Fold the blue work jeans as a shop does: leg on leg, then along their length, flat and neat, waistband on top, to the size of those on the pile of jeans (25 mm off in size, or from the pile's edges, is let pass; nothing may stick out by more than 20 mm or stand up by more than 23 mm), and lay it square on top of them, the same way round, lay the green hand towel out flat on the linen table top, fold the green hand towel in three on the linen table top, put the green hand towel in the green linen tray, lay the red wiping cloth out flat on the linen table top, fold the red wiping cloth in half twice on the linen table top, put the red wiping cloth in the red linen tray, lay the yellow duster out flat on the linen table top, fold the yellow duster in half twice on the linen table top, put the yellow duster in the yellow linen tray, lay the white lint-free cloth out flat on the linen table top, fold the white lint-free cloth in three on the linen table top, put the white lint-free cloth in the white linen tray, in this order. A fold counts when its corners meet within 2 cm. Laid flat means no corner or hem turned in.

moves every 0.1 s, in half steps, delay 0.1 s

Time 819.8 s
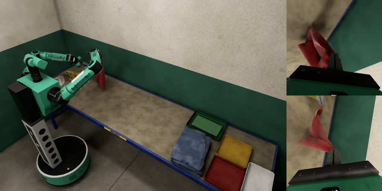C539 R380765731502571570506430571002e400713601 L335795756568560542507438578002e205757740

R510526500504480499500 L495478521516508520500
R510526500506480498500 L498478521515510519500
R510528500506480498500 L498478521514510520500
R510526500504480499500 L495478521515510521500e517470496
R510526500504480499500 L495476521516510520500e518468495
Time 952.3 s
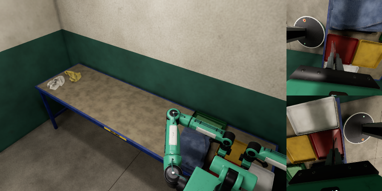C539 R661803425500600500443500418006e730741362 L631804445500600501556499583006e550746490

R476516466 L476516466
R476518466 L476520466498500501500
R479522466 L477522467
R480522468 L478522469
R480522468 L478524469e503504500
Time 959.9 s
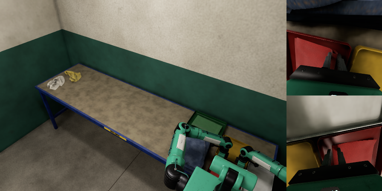C539 R683861456491599486445483418020e722776382 L652862476490599486555517582020e569779489

R499458496507500495500 L496460498507500495500
R502458496507500495500 L496458501507500495500
R503458498507500495504 L494458502507500495504
R517456503507500495500 L496458515507500495500
R531454505507500495504 L496454532508500494504
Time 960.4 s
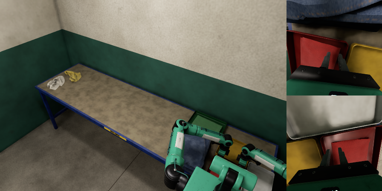C539 R683851456495600492444491417027e725769379 L651851477495600492556509582027e564773491

R539454509508500494500 L494454541509500496500
R539456509508500494503 L496456540509500496503
R539454509508500494500e507470485 L495456538508500494500e487472502
R539454509508500494503e507470485 L495454538508500494503
R537454511508500494500e506476488 L493454539508500494500
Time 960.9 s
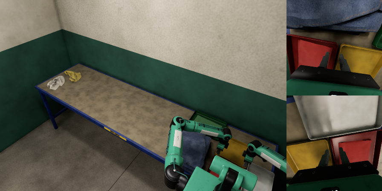C539 R693839458500600500444500417034e728762374 L651839487500600500556500583034e559765492

R540456511508500494503e505480487 L494456541508500494503e484484502
R540458511510500493500 L494458541508500494500
R536458509508500494500 L494460536508500494500
R522468504505500497500 L496470522
hold
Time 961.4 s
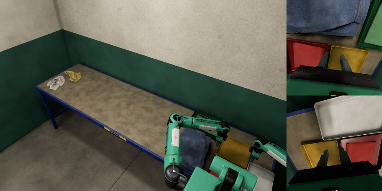C539 R704827462505600508444509417040e729756370 L649828498505600508556491582040e554760492

hold
hold
R499500498 L499498498
hold
L500496497
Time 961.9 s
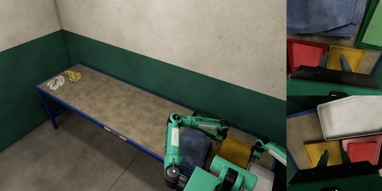C539 R705826462506599508444510418040e730756369 L649827499506600508556490582040e553759492

R499498498
hold
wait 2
B500501500
B500505500
B501510500
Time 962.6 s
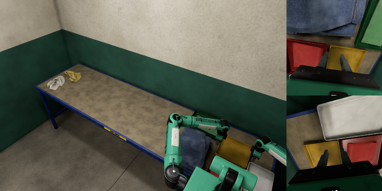C539 R705826462506599508444510418040e730756369 L649827499506599508556490582040e554759492

B501516500
B501522500
B501529500
L494498499 B501533501
B501538501
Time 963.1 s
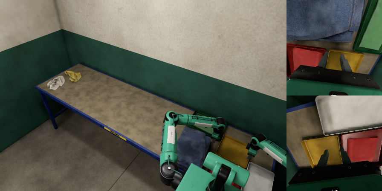C539 R699826467506599508444510418040e722756376 L643827504505600508556490582040e546759498

B502543501
B502548500
B502552500
B502556501
B503559501
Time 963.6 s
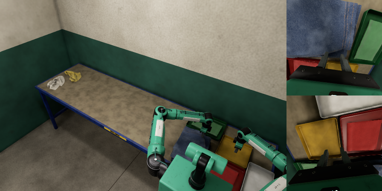C539 R678826483506599508444510417040e702756390 L622827520505600508556490582040e526759513

B503563501
B503566501
B503568501
B503570501
B503571501
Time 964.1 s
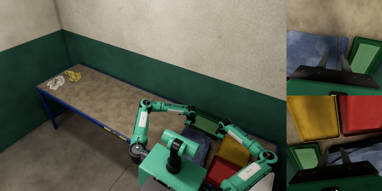C539 R650826504506599508445510417040e675756412 L594827541506600508555490583040e498759534

B503574501
B503574501
B503575501
B503575501
B503573501
